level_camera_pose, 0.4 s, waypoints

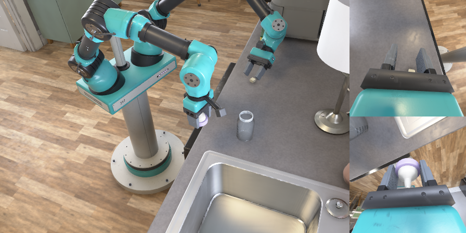R 5 772 761, 0 100 0, -65 0 -76, 52. L 239 863 1084, -54 57 -62, -71 8 70, 46. Camera 939, -7 70 71, 99 10 0
R501693440500600500435500424052 L560716521446557438429508570046

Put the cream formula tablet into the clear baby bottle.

R501693440500600500435500424044 L564722530447570453434500575046
